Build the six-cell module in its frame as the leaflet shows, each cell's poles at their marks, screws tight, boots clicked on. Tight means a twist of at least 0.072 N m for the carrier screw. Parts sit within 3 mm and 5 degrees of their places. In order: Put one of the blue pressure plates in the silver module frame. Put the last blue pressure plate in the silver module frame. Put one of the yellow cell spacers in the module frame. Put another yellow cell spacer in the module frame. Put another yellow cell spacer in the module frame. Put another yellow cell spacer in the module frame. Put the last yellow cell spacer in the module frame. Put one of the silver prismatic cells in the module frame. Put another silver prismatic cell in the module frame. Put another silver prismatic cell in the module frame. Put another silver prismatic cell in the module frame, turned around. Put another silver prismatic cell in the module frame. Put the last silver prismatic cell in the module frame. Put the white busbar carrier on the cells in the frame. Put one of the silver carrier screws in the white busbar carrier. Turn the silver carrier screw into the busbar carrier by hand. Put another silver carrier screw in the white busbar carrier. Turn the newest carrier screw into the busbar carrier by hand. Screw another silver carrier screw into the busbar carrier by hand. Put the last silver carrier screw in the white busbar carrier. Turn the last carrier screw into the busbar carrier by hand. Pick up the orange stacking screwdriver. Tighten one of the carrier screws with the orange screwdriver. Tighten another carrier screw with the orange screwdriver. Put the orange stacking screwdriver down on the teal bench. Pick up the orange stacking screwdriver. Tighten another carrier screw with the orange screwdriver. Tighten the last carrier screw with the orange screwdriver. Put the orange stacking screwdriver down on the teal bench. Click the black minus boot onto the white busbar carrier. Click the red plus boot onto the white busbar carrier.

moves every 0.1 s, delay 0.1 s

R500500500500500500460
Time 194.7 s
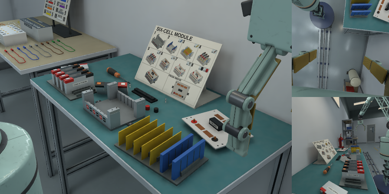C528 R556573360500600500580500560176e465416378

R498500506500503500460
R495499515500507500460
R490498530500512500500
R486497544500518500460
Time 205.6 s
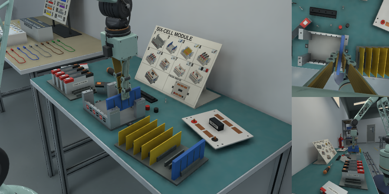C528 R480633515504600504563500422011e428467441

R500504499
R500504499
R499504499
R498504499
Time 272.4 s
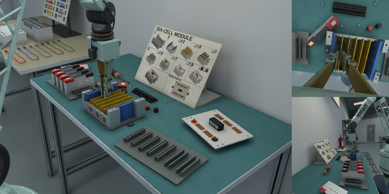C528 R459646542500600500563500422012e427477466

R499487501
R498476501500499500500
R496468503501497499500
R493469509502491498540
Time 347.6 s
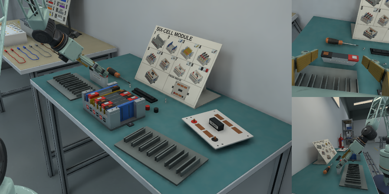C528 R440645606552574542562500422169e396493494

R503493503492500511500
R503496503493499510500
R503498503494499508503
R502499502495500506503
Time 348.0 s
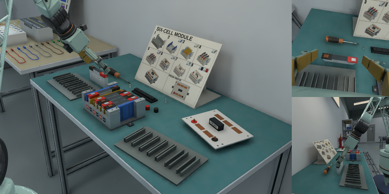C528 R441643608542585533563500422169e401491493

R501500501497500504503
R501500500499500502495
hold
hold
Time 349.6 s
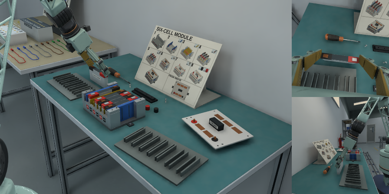C528 R441646608539587531562500422148e402493495

R500498500
R500490500
R500478500
R500461500
R500449500
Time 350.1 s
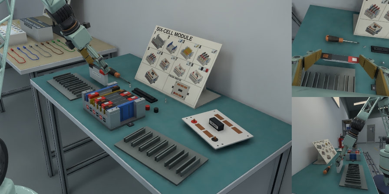C528 R441638608539587531562500422147e402490491

R500446497500499501500
R502452495500496501500
R505466486498491502500
R506478477495485504500
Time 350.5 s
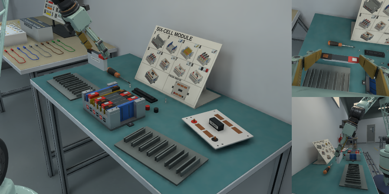C528 R442619605535588531567499426147e403482479

R508488472495482504500
R508493471494481504500
R508496470493481503500
R508497470494481503500
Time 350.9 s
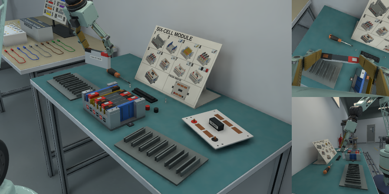C528 R445616593522592533585498448147e409475467

R508498468495480502500
R510498467495479501500
R510498466495478500500
R510499465496478500500
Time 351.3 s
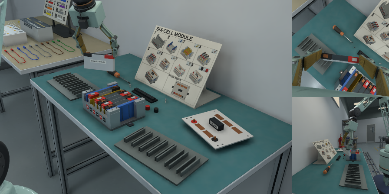C528 R449615580511594532597497477147e414471457

R509499465498478500500
R510498466499479499500
R509498468500480499500
R508498470501481499500
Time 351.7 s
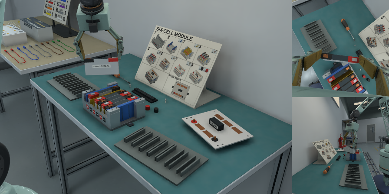C528 R453615566501594535600496508147e417467447

R508498471502481500500
R507499472502482501500
R507499473503483501500
R507500474503483501500
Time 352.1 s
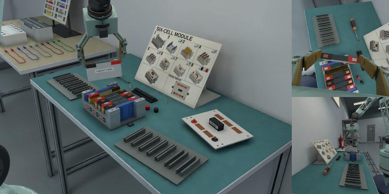C528 R456615554491592539594495534147e420465439

R508501473504482501500
R508502473505482502500
R507508476505484503500
R505518479503487503500
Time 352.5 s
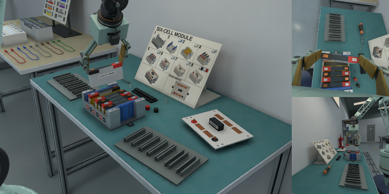C528 R459616543478587543582493556147e426465435

R503525487501491502500
R501523493
R500515498499499499500
R500506499
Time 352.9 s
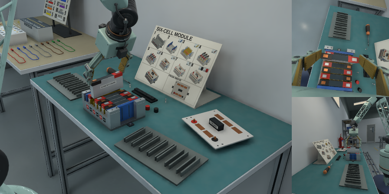C528 R460626540472586543578494563147e433468440

hold
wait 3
R500498500
R500499500
R500502500
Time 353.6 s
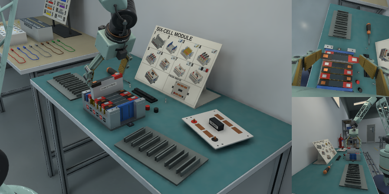C528 R460626540473587542578494563147e433468440

R500504500
R500504500
R500504499
R500504499
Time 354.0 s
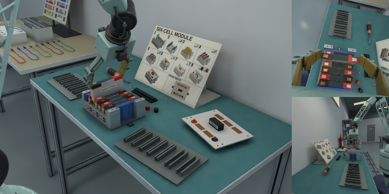C528 R460628540473587542578494563147e434469441

R500504499
R500504499
R500505500
R500504500
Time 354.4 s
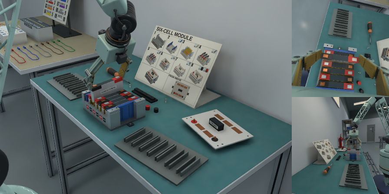C528 R460631540473586542578494563147e435469442

R501503500
R501503499
R500503499
R499503499
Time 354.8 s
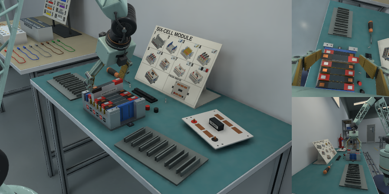C528 R460633540473586542578494563147e436470444

R499503499
R499503499
R500503499
R502503500498500502500
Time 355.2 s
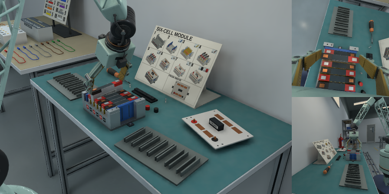C528 R459635539473587542578494563147e436470445

R503504502497500503500
R503504502497500503500
R502504501499500502500
R501503500
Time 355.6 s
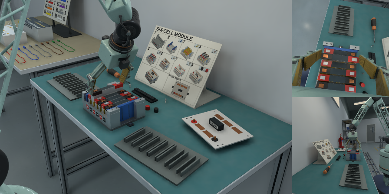C528 R460637540469587539578500563147e440473448

R500503500
R500503500
R500504500
R500504500
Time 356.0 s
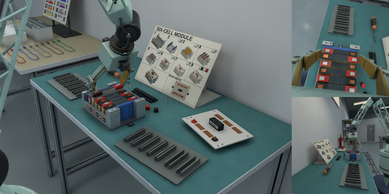C528 R460639540469587539578499563147e441473449

R500504500
R500503500
R500503500
R501503499
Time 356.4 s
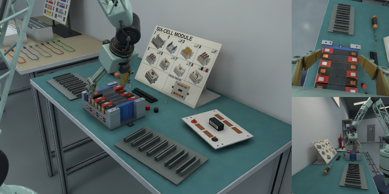C528 R460641540469587539578499563147e442474451

R501504499
R501504500
R500504500
R500504500
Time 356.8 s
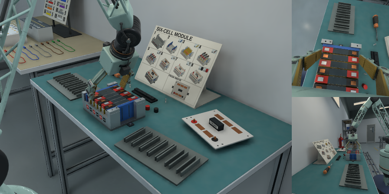C528 R460643540469587539578500563148e443475452

R500503500
R500499500
hold
hold
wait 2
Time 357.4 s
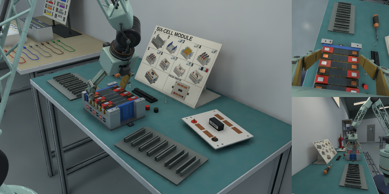C528 R460643540469587539578500563148e443475452

hold
R500500500500500500515
hold
hold
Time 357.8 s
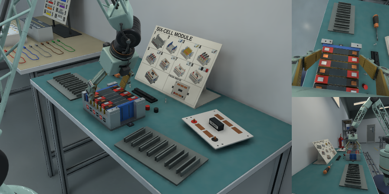C528 R460643540469587539578500563149e443475452

hold
hold
hold
R502494500500501500500
R505485499500502500500
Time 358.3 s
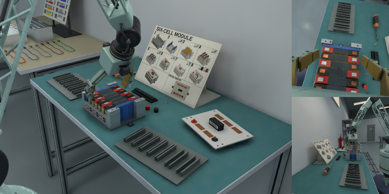C528 R460643540469587539578500563163e442475451

R515477494498507499460
R530476487496514498460
R543480482495520497460
R552489480494524496460
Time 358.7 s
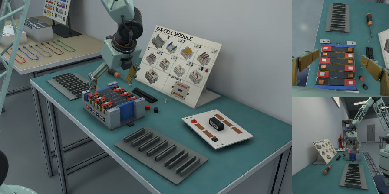C528 R469634536476588540586500551155e439470442

R554496480492525496460
R555498479492526497460
R555499478491526497462
R554500478491526497500
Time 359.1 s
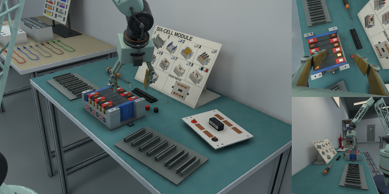C528 R492632528492592537599502516103e441469437

R554500479491526498500
R554499478491526499500
R555499478491526499500
R555500479491526500500
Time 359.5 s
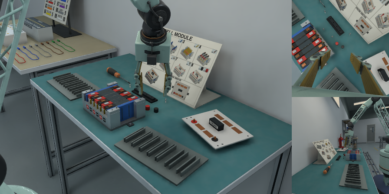C528 R514631518503596527598502479084e447471437

R555500478491526500500
R555500478491526501500
R554500478492526502500
R555501478492526503500
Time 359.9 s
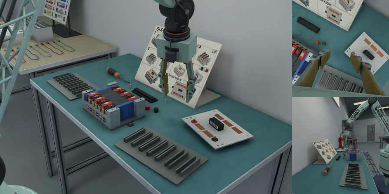C528 R537630509507599514583502445084e458477440

R554502478493526503500
R553506478493525503500
R548515480494523503500
R540527484496519503500
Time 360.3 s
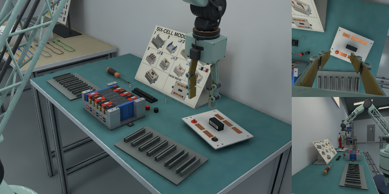C528 R559631500503600503558501418084e475486443

R527532490497513501500
R514530495499506500500
R504519499
R501509499500500498500
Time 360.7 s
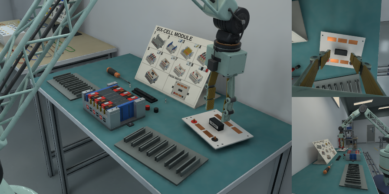C528 R569643496498600500544501410084e485494446

hold
hold
hold
R500509500
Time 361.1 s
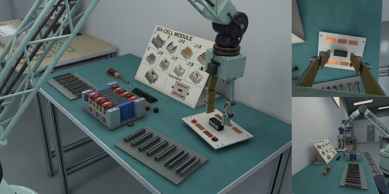C528 R569644496500600500544500410084e485494446

R500517500
R500520500
R499515500
R500508500
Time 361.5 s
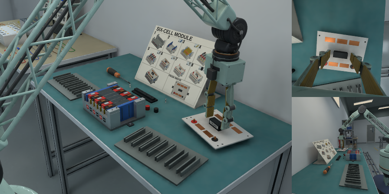C528 R569650496500600500544500410084e487497447

R500503500
hold
R500500500500500500460
R500500500500500500460
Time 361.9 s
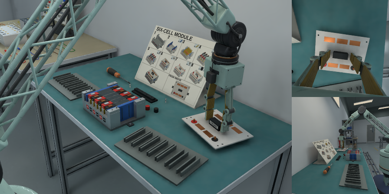C528 R569652496500600500544500410084e488497447

R500500500500500500460
R500500500500500500466
hold
hold
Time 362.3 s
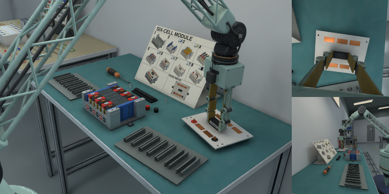C528 R569652496500600500544500410059e488497447

R500494500
R500484500
R498470501
R495457502
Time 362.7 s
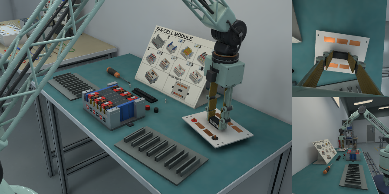C528 R569648496500600500544500410059e485494446

R484455505499499500500
R470462510499498500500
R458477516500497500500
R451488517500497501500
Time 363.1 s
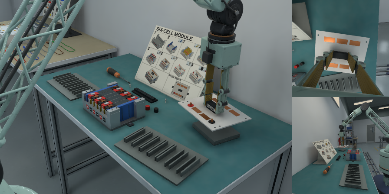C528 R560631499501600500545500411059e472485444

R448495518500497501500
R447498518500496502500
R447498518500496502500
R448499518500497502500
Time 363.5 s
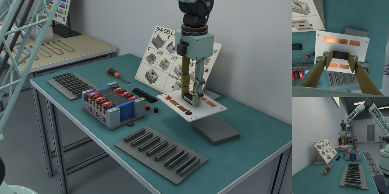C528 R538629507502600500550499413059e459479445

R448499518500497502500
R448499518500496502500
R447499518500496502500
R447499519500497502500
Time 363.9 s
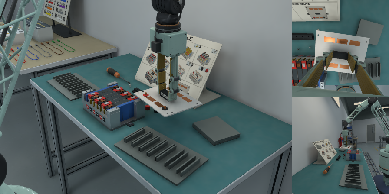C528 R516629515502600500554499416059e447474447

R447500519500497503500
R447499518500496503500
R448500518501496502500
R448500518501497502500
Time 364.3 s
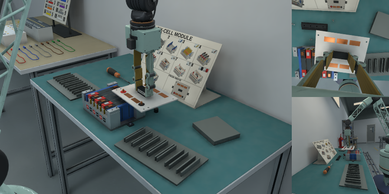C528 R494629522502600499558498419059e436472448

R449500518501497502500
R451501517500497502500
R459504514500497502500
R471507511
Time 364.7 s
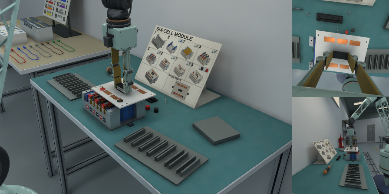C528 R473630530502600499562498421059e427470451

R484506506501499503500
hold
R500500500
hold
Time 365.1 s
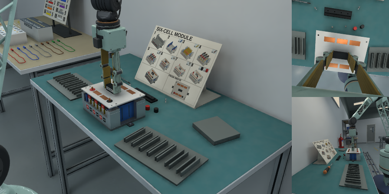C528 R467632532500600500563500422059e426471452

hold
hold
hold
R500501500
R500503500
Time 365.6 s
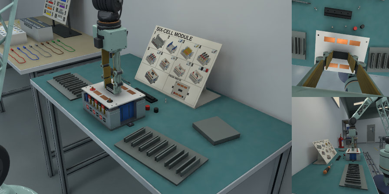C528 R467632532500600500563500422059e426471452

R500504500
R500504500
R500504500
R500504500
